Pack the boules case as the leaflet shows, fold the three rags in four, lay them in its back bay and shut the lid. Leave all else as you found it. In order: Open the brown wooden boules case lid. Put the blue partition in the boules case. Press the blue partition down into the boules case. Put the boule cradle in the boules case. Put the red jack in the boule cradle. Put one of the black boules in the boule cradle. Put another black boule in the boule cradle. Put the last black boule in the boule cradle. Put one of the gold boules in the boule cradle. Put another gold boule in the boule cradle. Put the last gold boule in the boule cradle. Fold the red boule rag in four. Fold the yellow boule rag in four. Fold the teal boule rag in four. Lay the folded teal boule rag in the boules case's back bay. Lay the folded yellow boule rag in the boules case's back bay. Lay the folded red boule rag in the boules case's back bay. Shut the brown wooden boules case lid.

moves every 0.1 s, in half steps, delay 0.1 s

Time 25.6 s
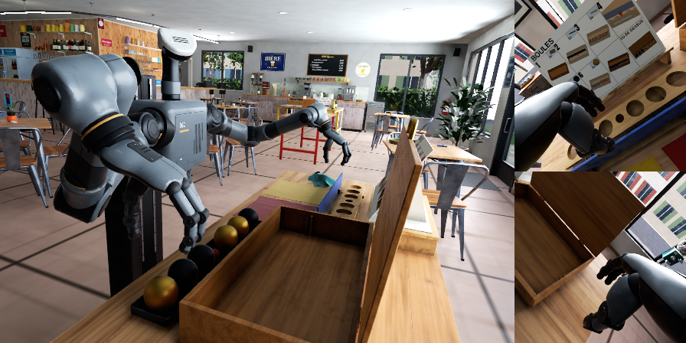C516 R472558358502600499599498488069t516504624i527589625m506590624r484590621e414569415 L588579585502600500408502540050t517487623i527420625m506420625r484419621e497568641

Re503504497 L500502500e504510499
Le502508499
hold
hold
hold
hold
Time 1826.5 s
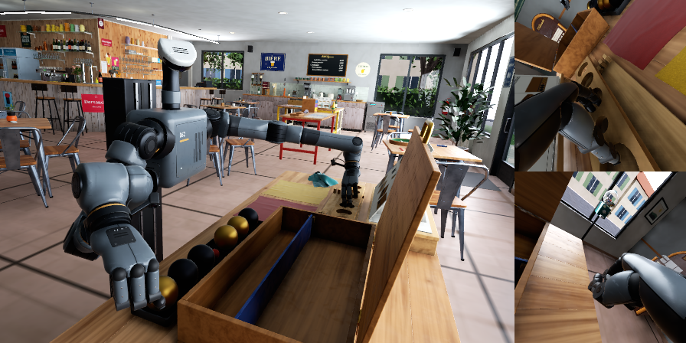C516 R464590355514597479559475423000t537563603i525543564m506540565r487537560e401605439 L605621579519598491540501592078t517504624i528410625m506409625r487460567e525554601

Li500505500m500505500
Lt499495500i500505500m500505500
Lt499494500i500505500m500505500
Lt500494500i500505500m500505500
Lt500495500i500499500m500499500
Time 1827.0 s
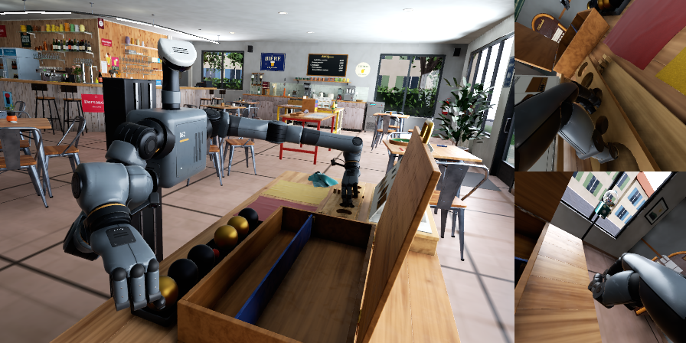C516 R464590355514597479559475423000t537563603i525543564m506540565r487537560e401605439 L605621579519598491540501592065t517497623i527415625m506415625r487460567e525554601

Lt500494501i500502500m500502500r500500499
Lt501484501i499508500m500508499r500500497
Lt501475499i499514499m500513498
Lt502473498i499514499m500514497r500500497
Lt502473497r500500497
Lr500500497
Lt502473497i499514498r500500497
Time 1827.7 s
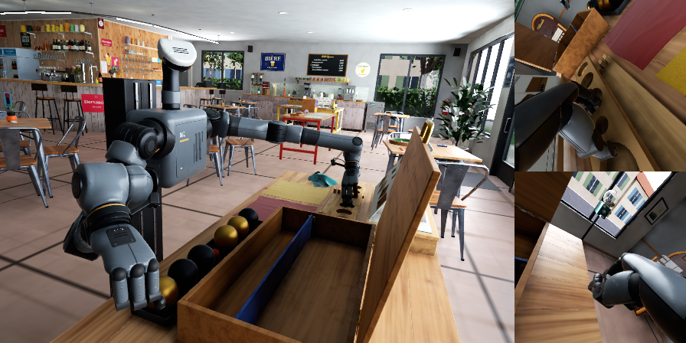C516 R464590355514597479559475423000t537563603i525543564m506540565r487537560e401605439 L605621579519598491540501592061t516495624i527417625m506417625r487460562e525554601

Lr500500497
L500498500
L500488500r500499497
L496476499
L494462500
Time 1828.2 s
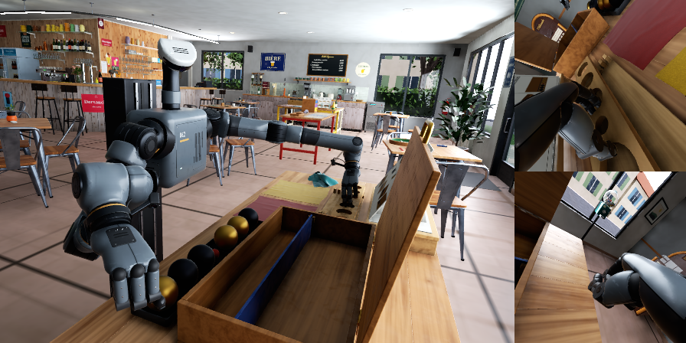C516 R464590355514597479559475423000t537563603i525543564m506540565r487537560e401605439 L605620579519598491540501592061t516495624i527417625m506417625r487459558e524553604

L492450501i499513499r500499499e495468534
L488438496
L482434492
L475428484
L468426476
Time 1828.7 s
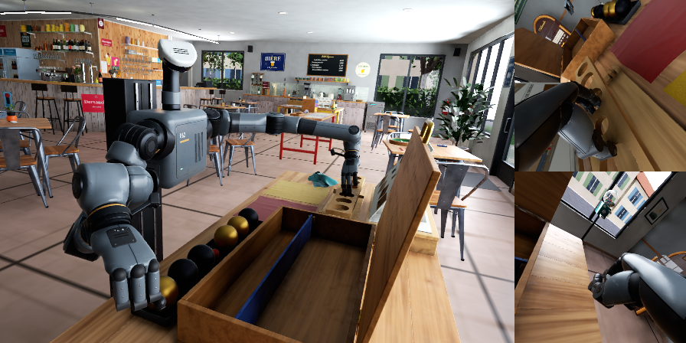C516 R464590355514597479559475423000t537563603i525543564m506540565r487537560e401606439 L602606578519598491540501592061t517495624i527417625m506417625r487458557e521543616

L461438463
L456456450
L453476436e485478524
L450492427e492478513
L451496422
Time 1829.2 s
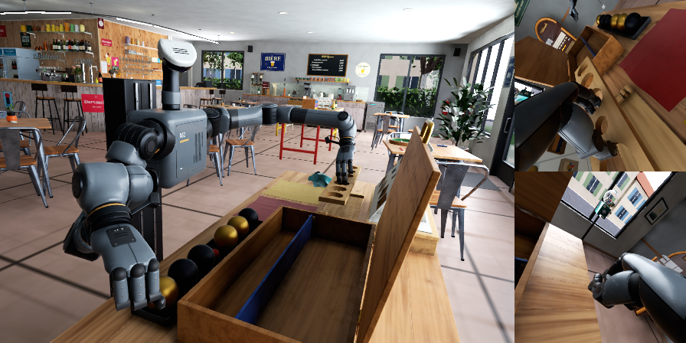C516 R464590355514597479559475423000t537563603i525543564m506540565r487537560e401605439 L591594565519598491540501592061t517495624i527417625m506417625r487458557e516536625

L449496423
L449492423
L449492423
L447496424e505486490
L448502425
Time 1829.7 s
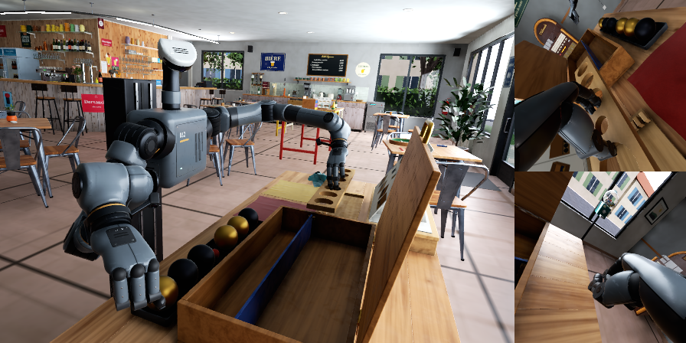C516 R464590355514597479559475423000t537563603i525543564m506540565r487537560e401606439 L577593544519598491540501592061t517495624i527417625m506417625r487458557e515533625

L448502425
L448502427
L448500425498502501500e512490474
L446500422
L446498422
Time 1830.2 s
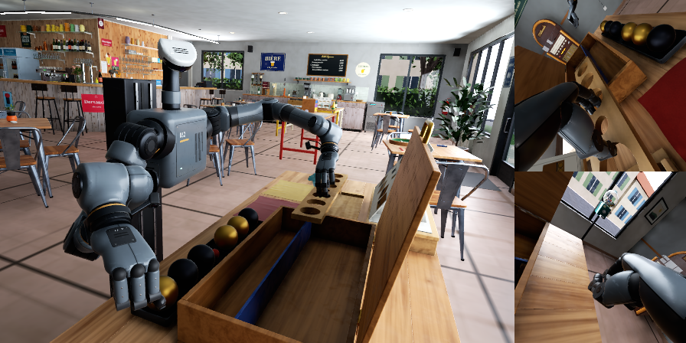C516 R464590355514597479559475423000t537563603i525543564m506540565r487537560e401606439 L563594524519598490540501592061t517495624i527417625m506417625r487458557e518531619

L446496422500500500500
L447494424e515486459
L449494423e515484452
L452496421e513484448
L451498424
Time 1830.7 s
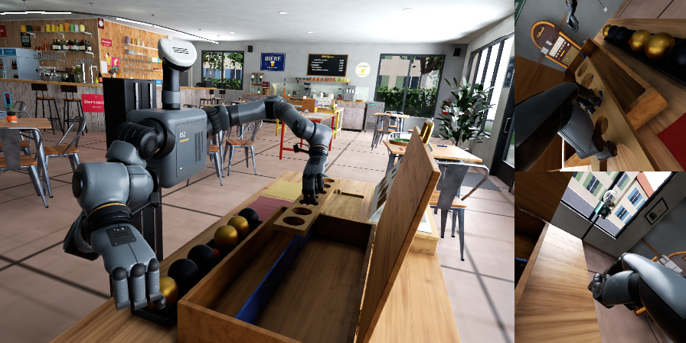C516 R464590355514597479559475423000t537563603i525543564m506540565r487537560e401606439 L549594503519598491540501592061t517495624i527417625m506417625r487458557e522528607

L452496426
L451496428
L449496425e505486438
L449498423e502484435
L447498424e499484432
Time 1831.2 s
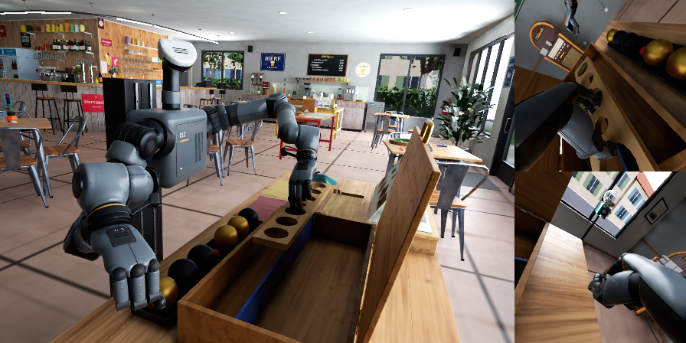C516 R464590355514597479559475423000t537563603i525543564m506540565r487537560e401606439 L536594483518598491540501592061t517495624i527417625m506417625r487458557e524525591

L447498424e496488431
L446500426e494492430
L445500424e489494429
L448506425e487498428
L453512428e484504427
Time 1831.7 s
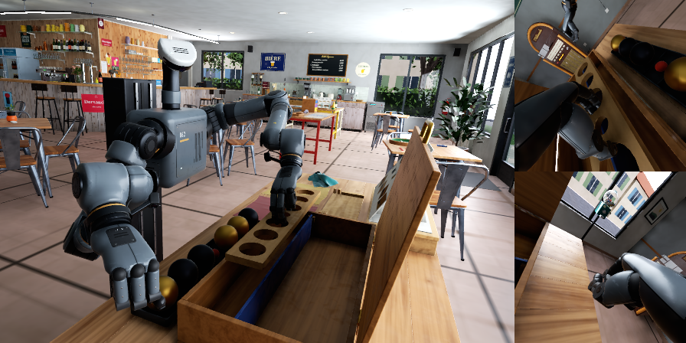C516 R464590355514597479559475423000t537563603i525543564m506540565r487537560e401606439 L522594462519598491540501592061t517495624i527417625m506417625r487458557e521523571

L462514435e485512435
L469514443e483512442
L475512454e485510452
L478510461e486508461
L483506472e488504472
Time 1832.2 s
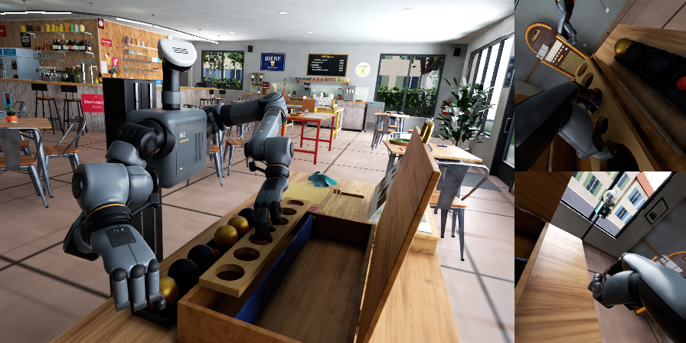C516 R464590355514597479559475423000t537563603i525543564m506540565r487537560e401605439 L513598446518598491540501591061t517495624i527417625m506417625r487458557e517526556

L487504481
hold
hold
hold
L498498501
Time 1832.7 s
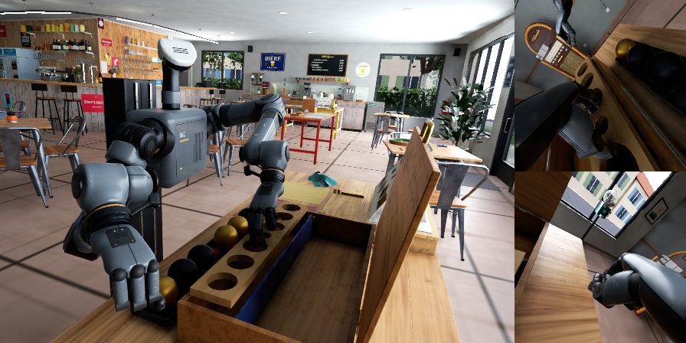C516 R464590355514597479559475423000t537563603i525543564m506540565r487537560e401605439 L510599443519598491540501592061t517495624i527417625m506417625r487458557e516527554

hold
L500500500
L500504500
L501510502500502500500
L501514502
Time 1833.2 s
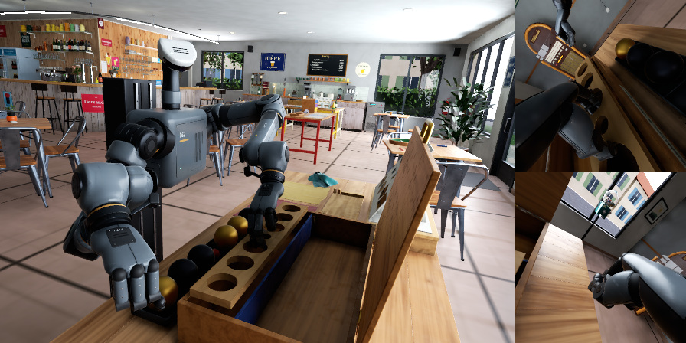C516 R464590355514597479559475423000t537563603i525543564m506540565r487537560e401605439 L511601443519598490541501591061t517495624i527417625m506417625r487458557e516527554

L502516499
L502516499
L502516499
L501516502
L501516502
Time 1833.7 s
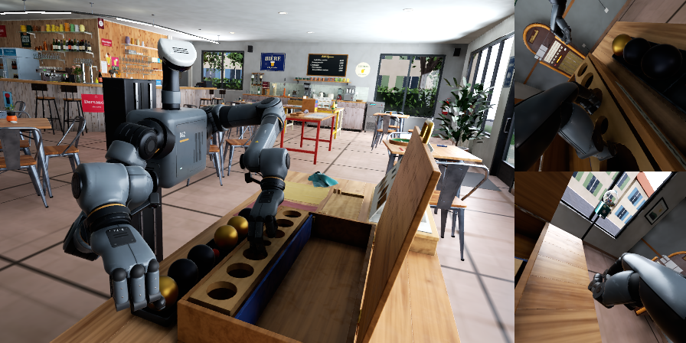C516 R464590355514597479559475423000t537563603i525543564m506540565r487537560e401605439 L511606442519598490541501591061t517495624i527417625m506417625r487458557e516530553

L498514501
L497512499
L497510499
L498506501
L499504503
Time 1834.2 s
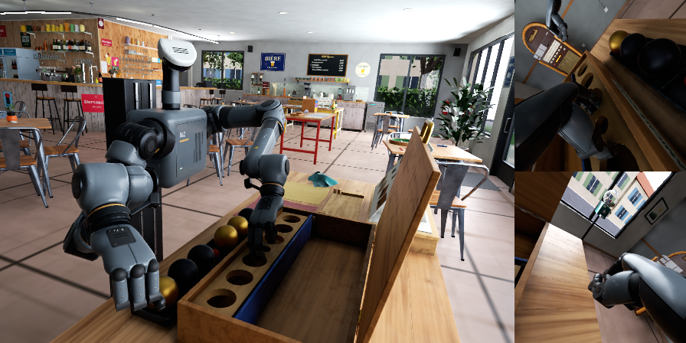C516 R464590355514597479559475423000t537563603i525543564m506540565r487537560e401605439 L511609442519598490541501591061t517495624i527417625m506417625r487458557e516532552

hold
hold
hold
L500502500
L500506500
L499514503
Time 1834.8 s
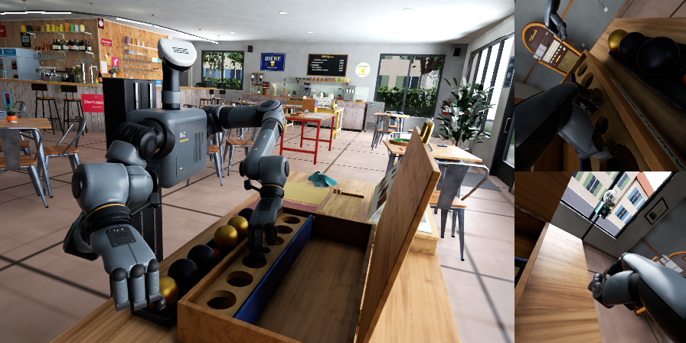C516 R464590355514597479559475423000t537563603i525543564m506540565r487537560e401605439 L511611442519598490541501591061t517495624i527417625m506417625r487458557e516533552

L499518503e498502494
L498522501
L500520500
L500524500
L500522500
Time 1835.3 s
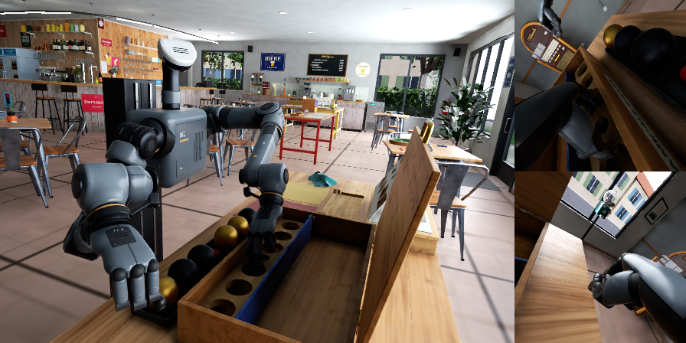C516 R464590355514597479559475423000t537563603i525543564m506540565r487537560e401605439 L511617442519598490541501591061t517495624i527417625m506417625r487458557e516535551

L498522501
L500518500
L501514502
L501510502
L499508503
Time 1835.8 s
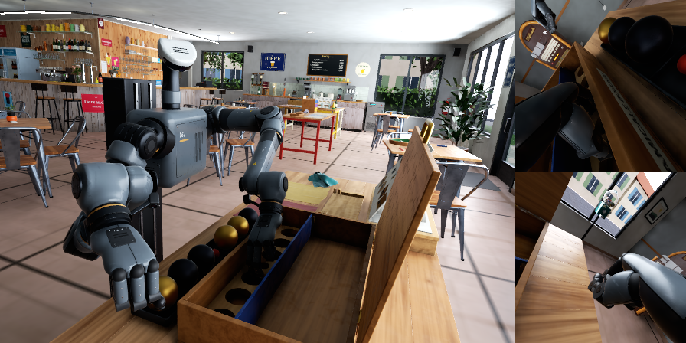C516 R464590355514597479559475423000t537563603i525543564m506540565r487537560e401605439 L511622443519598490541501591061t517495624i527417625m506417625r487458557e516538550

L498504501
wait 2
L500502500t501486500i500507500m500507499
Lt500499500i500501500m500501500
Lt500501500i500499500m500499500
Lt500501500i500498500m500498500
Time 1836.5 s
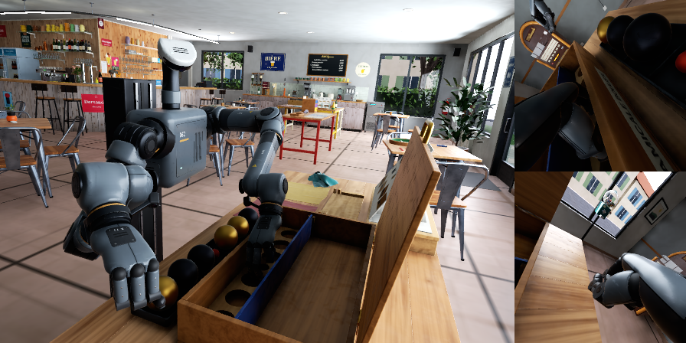C516 R464590355514597479559475423000t537563603i525543564m506540565r487537560e401605439 L511623443518598490541502591064t516497624i527417625m506416625r487458557e516539550

Lt500501500i500497500m500498500
Lt500502500i500496500m500497500
Lt500508500i501487500m500489500r500501504
Lt500512499i502480499m500485500r500502506
Lt501511499i502482499m500485500r500502506
Lt501504499i501492499r500500506
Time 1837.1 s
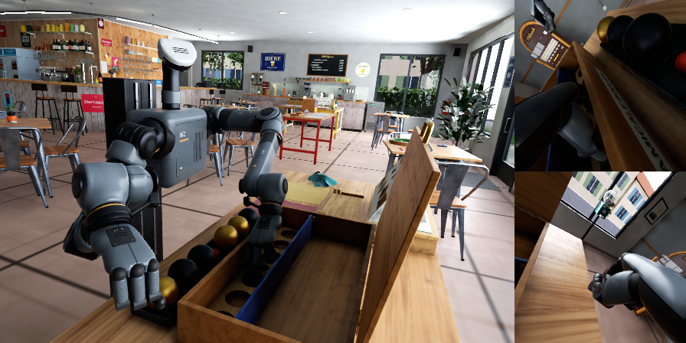C516 R464590355514597479559475423000t537563603i525543564m506540565r487537560e401605439 L511623443518598490541501591091t516508623i529399624m506402625r487460561e516539550

L501498502r500500504
Li500502501
Lr500500501
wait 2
R500496500 L500498500
R500490500e500492500 L500492500e497486497
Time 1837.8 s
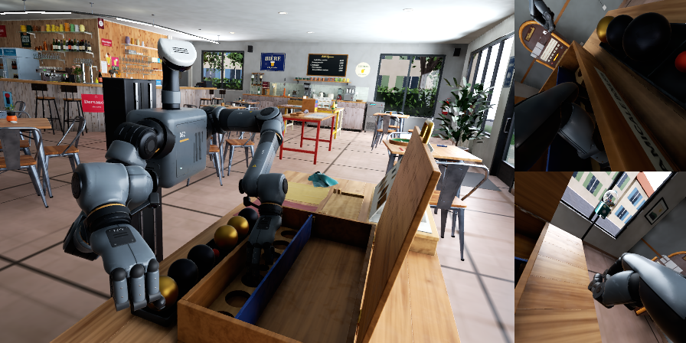C516 R464590355514597479559475423000t537563603i525543564m506540565r487537560e401605439 L511623443519598490541501591096t517510623i529397624m506396625r487460566e516538550

R500482500e500484500 L500482500e497476497
R498474501e499474503 L500472500e499470498
R499464503e499464503 L498464501e500466500
R501456502e500458500 L501456502e500458500
R500450500e501456496 L501450502e501454502
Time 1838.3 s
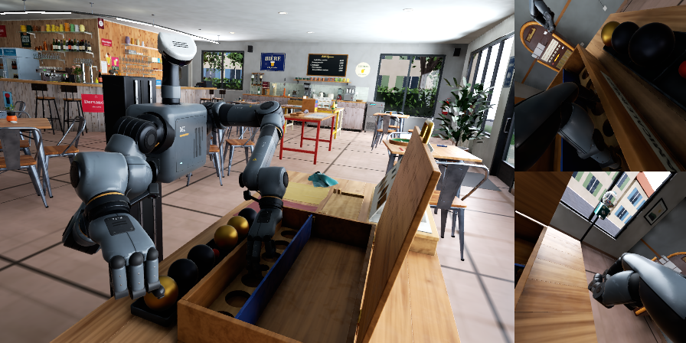C516 R464583355514597479559475423000t537563603i525543564m506540565r487537560e401597439 L511616442519598490541501591096t517510623i529397624m506396625r487460566e516530550

R500448500e502456495 L500450500e501456502
R500452500e501456497 L498454501e501458502
R500456500e500458500 L498456501e500458500
R500456500e500458500 L500456500e500456500
R500460500e499460503 L500460500e499460498
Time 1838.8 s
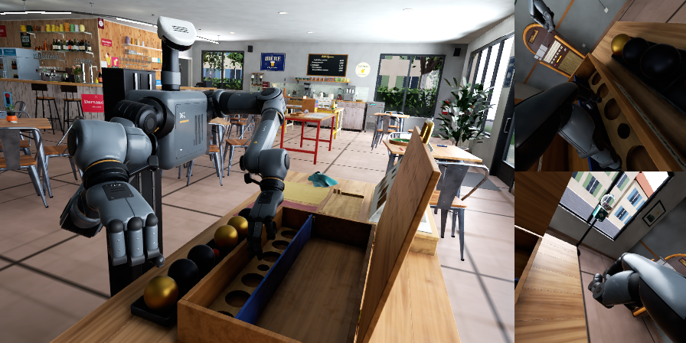C516 R464570355514597479559475423000t537563603i525543564m506540565r487537560e401586438 L511603443519598490541501591096t517510623i529397624m506396625r487460566e516518550

R501460502e499458503 L500460500e500458500
R501458502e498458501 L500456500e500458500
R500456500e500458500 L500456500e500458500
R500456500e500458500 L501458502e500458500
R500458500e501458502 L500460500e500458500
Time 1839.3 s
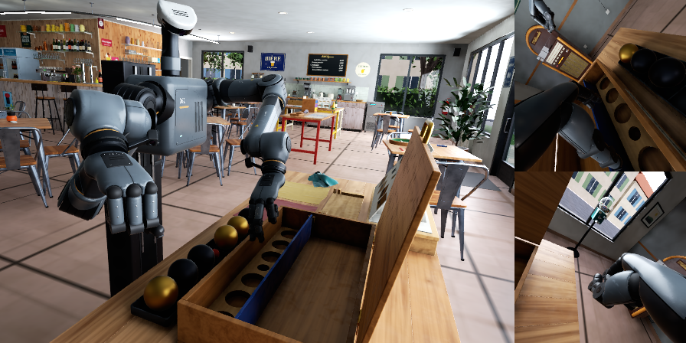C516 R464559355514597479559475423000t537563603i525543564m506540565r487537560e401574438 L511591443519598490541501591096t517510623i529397624m506396625r487460566e516507550

R500458500e499458503 L500456500e500456500
R500456500e500458500 L498456501e500456500
R498458501e500460500 L500458500e500458500
R498458501e500460500 L500460500e500460500
R501458502e498460501 L501458502e500460500
